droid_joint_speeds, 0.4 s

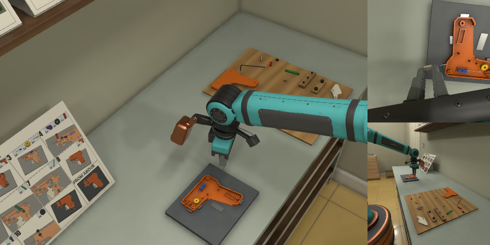R joints -26 -4 112 -1 72 -12, 550 239 81, 0 -1 -100, -63 78 -1, 14. Camera -66 717 1060, 60 -34 -73, -53 -85 -4

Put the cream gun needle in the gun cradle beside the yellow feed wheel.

[-0.41, 0.15, -0.14, 0.00, -0.02, 0.91, 0.91]
